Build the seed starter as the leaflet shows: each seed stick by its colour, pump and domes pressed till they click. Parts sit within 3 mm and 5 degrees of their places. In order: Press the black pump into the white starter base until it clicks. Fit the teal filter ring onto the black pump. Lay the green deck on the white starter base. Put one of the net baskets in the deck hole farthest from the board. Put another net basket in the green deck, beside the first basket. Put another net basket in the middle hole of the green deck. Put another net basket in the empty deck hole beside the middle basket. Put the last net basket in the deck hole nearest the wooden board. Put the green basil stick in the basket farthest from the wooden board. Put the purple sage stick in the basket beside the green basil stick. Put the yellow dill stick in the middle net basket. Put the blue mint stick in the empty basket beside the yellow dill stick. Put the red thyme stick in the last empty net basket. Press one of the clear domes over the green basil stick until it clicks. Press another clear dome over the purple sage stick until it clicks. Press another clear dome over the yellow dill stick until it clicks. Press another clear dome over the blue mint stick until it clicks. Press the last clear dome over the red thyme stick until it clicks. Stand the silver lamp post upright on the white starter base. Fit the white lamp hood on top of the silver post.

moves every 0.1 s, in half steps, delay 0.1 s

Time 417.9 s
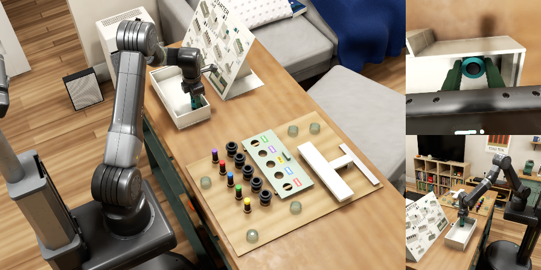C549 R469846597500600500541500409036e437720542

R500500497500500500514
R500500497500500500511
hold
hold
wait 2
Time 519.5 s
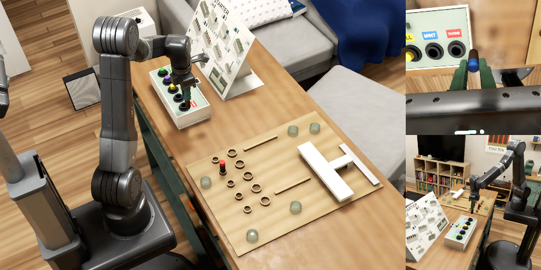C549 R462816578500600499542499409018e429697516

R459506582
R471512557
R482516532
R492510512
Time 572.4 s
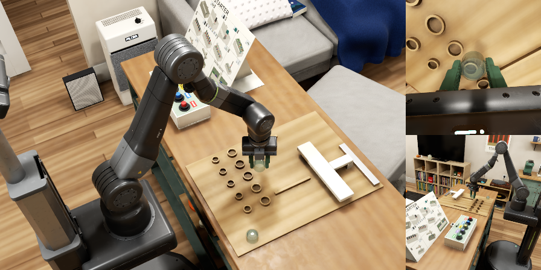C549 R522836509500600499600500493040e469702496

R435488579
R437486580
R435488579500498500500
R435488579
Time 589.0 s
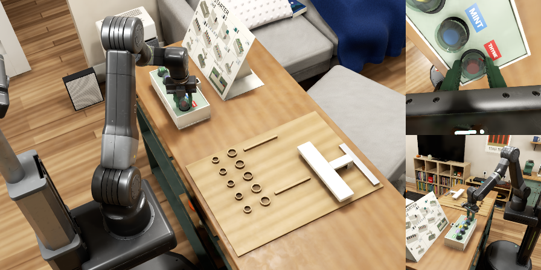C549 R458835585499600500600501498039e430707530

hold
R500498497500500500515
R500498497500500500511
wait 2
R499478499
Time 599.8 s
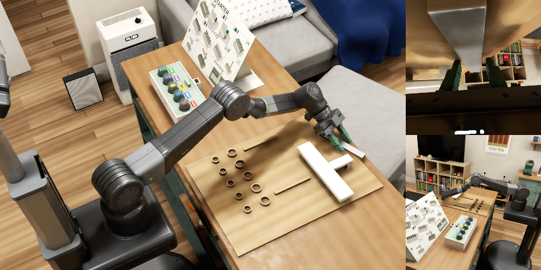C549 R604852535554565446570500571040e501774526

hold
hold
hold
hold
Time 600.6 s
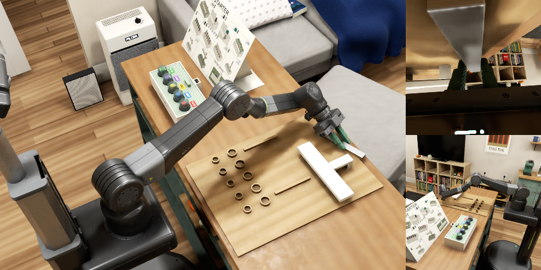C549 R604851535555565447570500571023e501773526

R481436507504506504500
R460424518508514509500
R439438529512522511500
R426460536515528513500
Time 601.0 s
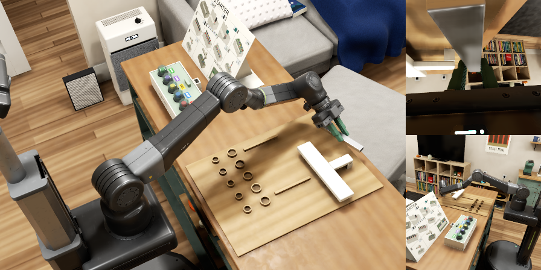C549 R600839537550568446574500568023e499763526

R421478537518528516500
R422486540519528514500
R420488539521530513500
R420488541522530511500
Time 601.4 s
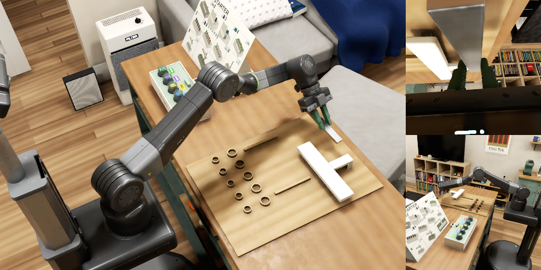C549 R584833545532579447586500551023e493756530

R420490541522530509500
R420490541522530509500
R420488541522528509500
R423488541523528507500
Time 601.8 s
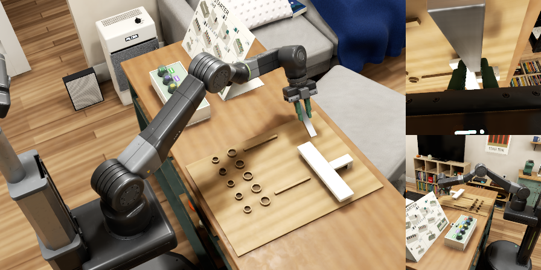C549 R567831555515588455595499531023e487748532

R425488543524528506500
R425488543523530504500
R425488543524530503500
R425486543524528503500
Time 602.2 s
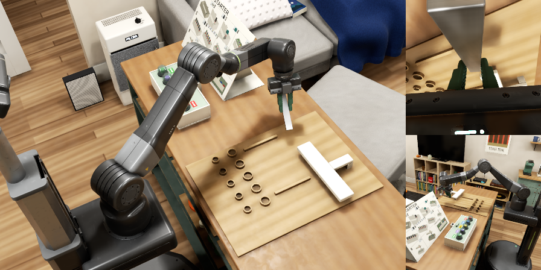C549 R550829565504595469600499510023e480737532

R427486542524528500500
R427486542523528499500
R427486542523528499500
R429484544524528497500
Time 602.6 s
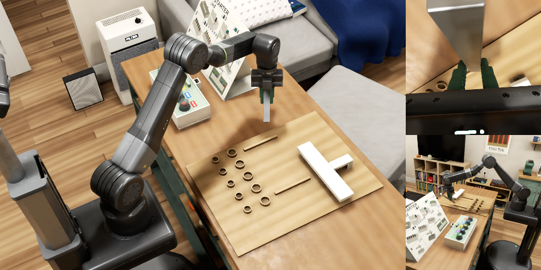C549 R534827574499599486599499488023e471726530

R430484542524528494500
R430484542522528493500
R430484542522528493500
R432484541522528493500
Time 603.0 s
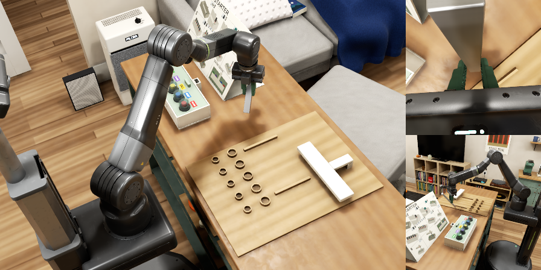C549 R519824585502600504594499466023e460716528

R433484539522526490500
R433484539521526489500
R432484541519528488500
R434484541519528488500
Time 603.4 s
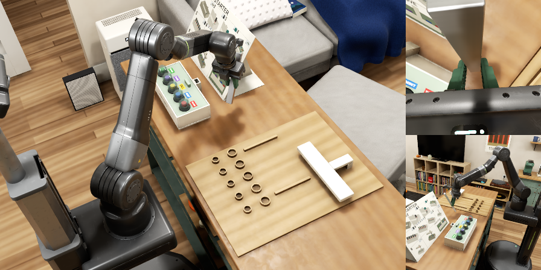C549 R504821594512598518585500447023e449709526

R434484538518528486500
R434482538517528483500
R434482538517528483500
R434482538517528483500
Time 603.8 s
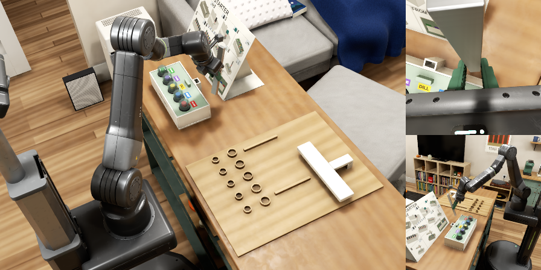C549 R489817603527592526572499430023e436705526

R434482538516528482500
R434484538516528482500
R437486535514528481500
R442490532513526482500
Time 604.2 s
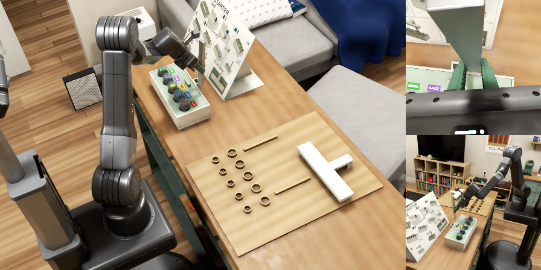C549 R476814611543585529557499418023e426705529

R457502524509520487500
R474510514504512493500
R488510505503506497500
hold
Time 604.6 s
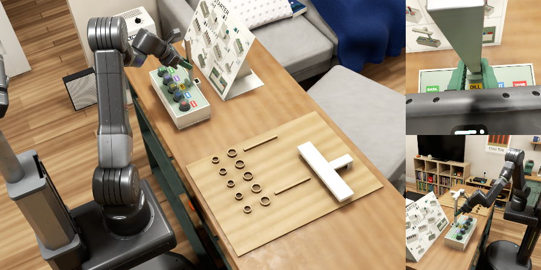C549 R465814618558577526542500409023e419710535

hold
hold
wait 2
R503498497
hold
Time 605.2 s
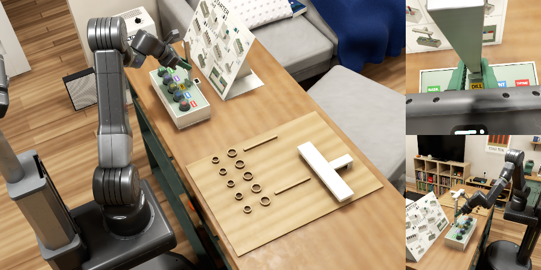C549 R464815618559577526541500409023e418710535

hold
hold
R513504503
R525510508499498499500
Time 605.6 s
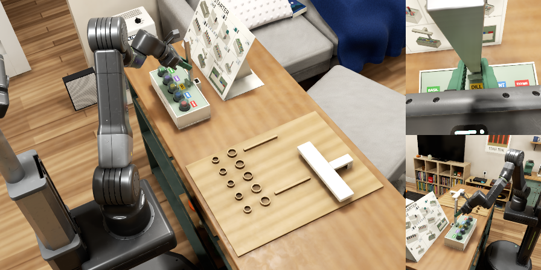C549 R465815619559577526541500409023e419710535

R523512510
R516508506
R507512501
R501518499
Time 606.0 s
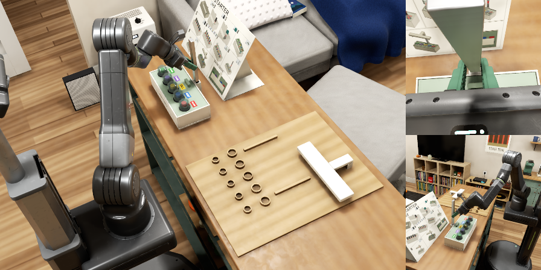C549 R469818621559577526542499409023e421713538

R500530497
R500540497
R500542497
R499536499
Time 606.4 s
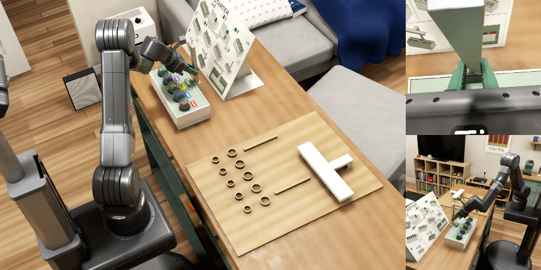C549 R470826621559577526542499409023e422716541

R500522497
hold
hold
R500498497500500500500
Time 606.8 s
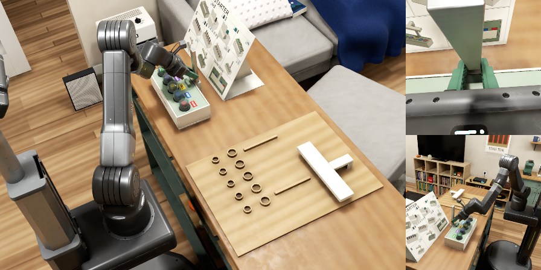C549 R470829621559576527542499409023e422719544

hold
hold
hold
R501498499500500500517
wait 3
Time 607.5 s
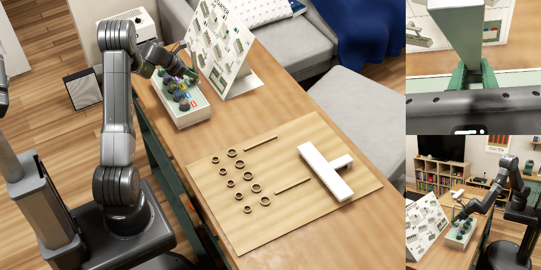C549 R470829621559576527542499409023e422719543

R499498499
hold
R497498497
R482488490
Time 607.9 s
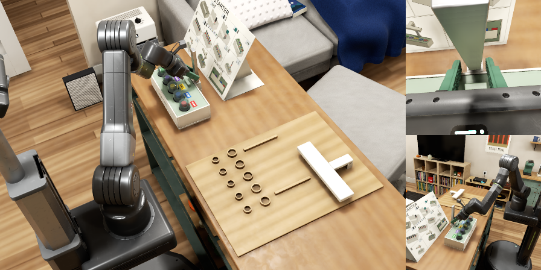C549 R469829621559576526542499409040e422719543

R463472481
R468440482
R487412491499500501500
R500396497
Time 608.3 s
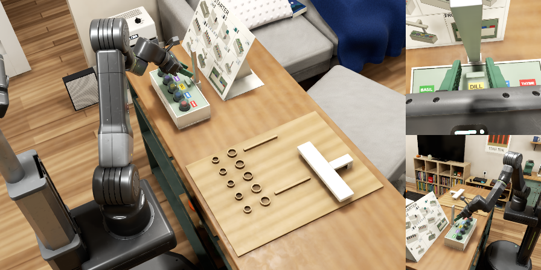C549 R464820618559576527542499409040e419714539

R500392500
R500390497
R507392493500500500508
R527408479500502503500
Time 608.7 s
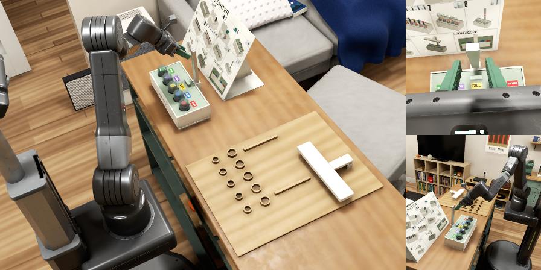C549 R464796618559577526542499409040e417704528

R552432460499502504500
R569468446496500507500
R579504439496500507500
R584524438496500507500
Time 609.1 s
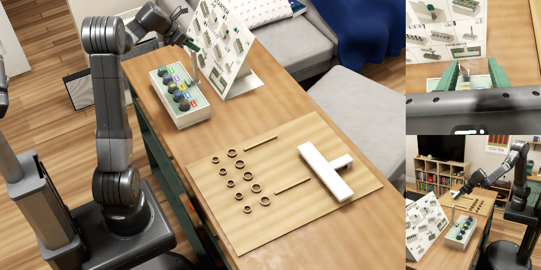C549 R476785609555580525542500409048e421697517

R583530437496500507500
R581532436496500507500
R581530436496500507500
R581530439496500507500
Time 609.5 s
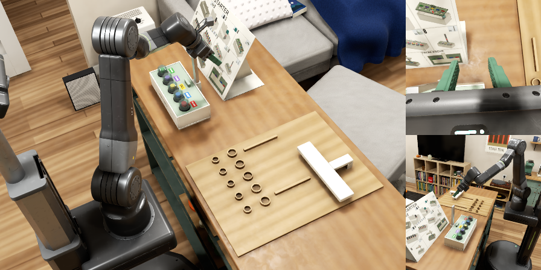C549 R495792595550583523542499409048e430695513

R580532437496500507500
R581532436498500509500
R581530436498500509500
R581530436496500507500
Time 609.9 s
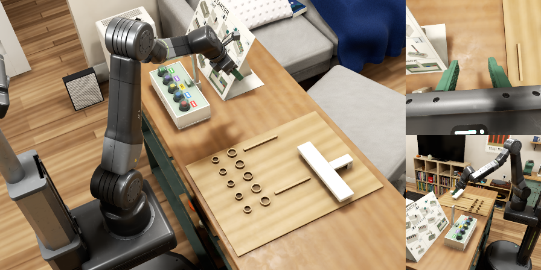C549 R513799582544587521542500409048e439696510

R580530437495502509500
R580530437495502509500
R580530437496500507500
R581530436496500507500
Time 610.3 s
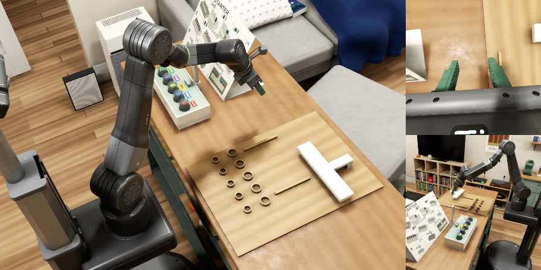C549 R531807568538591518542500409048e450699510

R581530436496500507500
R580530437496500507500
R580530437496500507500
R580530437496500507500
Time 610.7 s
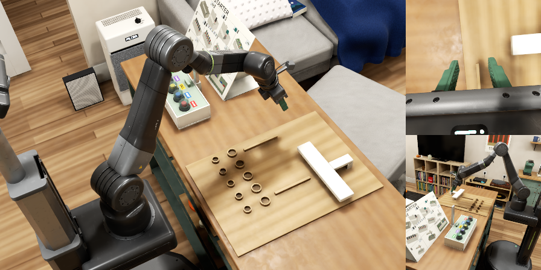C549 R549814555533593515542500409048e463704508

R580530437496500507500
R580530437496500507500
R580530437496500507500
R580530437496500507500
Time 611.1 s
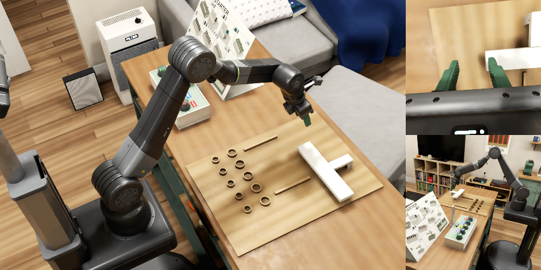C549 R567821541527596513543500409048e478713505

R580530437496500507500
R580530437496500507500
R580530437495500506500
R579532439495500506500
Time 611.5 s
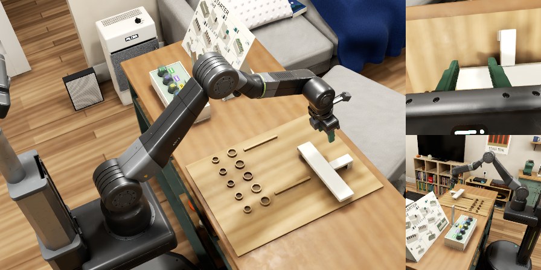C549 R586828527521597510543500410048e493725501

R575534443496500507500
R554534457
R531530474499500501500
R513518488
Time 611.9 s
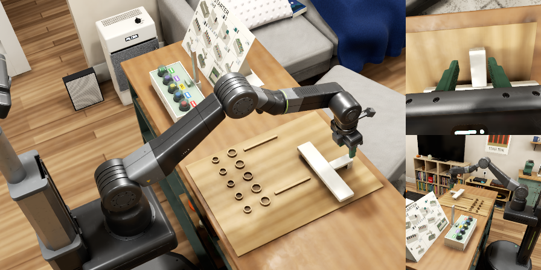C549 R600836517516598508543500410048e505741497

hold
hold
hold
hold
hold
